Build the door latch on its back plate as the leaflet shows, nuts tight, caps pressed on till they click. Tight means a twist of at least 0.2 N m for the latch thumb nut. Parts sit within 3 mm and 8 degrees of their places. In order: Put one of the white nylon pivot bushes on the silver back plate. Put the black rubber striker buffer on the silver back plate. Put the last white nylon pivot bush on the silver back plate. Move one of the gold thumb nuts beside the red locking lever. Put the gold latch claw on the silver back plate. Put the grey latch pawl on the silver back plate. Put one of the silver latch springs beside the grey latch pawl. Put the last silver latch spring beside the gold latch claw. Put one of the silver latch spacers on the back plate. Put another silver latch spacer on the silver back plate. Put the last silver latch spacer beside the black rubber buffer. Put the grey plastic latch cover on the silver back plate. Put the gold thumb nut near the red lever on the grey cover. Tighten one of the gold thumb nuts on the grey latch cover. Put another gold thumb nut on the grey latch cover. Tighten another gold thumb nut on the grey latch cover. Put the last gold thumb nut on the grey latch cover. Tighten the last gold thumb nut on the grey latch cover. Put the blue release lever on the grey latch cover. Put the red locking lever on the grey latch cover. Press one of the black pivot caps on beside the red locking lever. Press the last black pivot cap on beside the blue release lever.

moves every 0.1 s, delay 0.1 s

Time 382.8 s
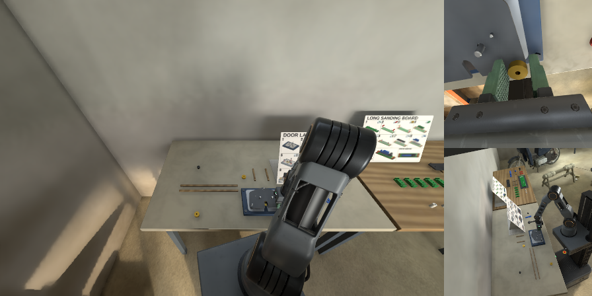C543 R571675334500600500599500517032e551550300

R500500500500442500500
R500500501500442500500
R500500501500442500500
R500500500500442500500
R500500499500443500500
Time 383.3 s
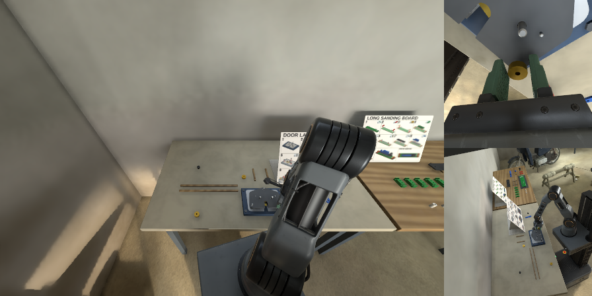C543 R571676334500600500529500596032e551550300

R500500500500443500500
R500500500500442500500
R501500500500446500500
R501500500500466500500
R500500500501488500468
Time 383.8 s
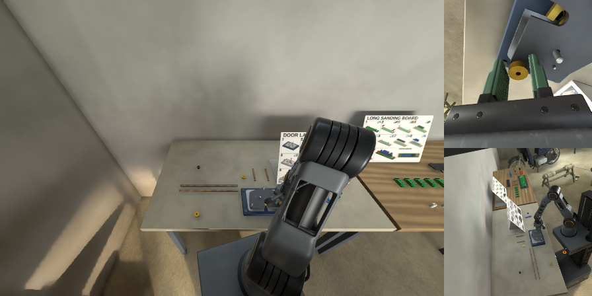C543 R571676334500600500433500574032e551550301

hold
hold
hold
hold
hold
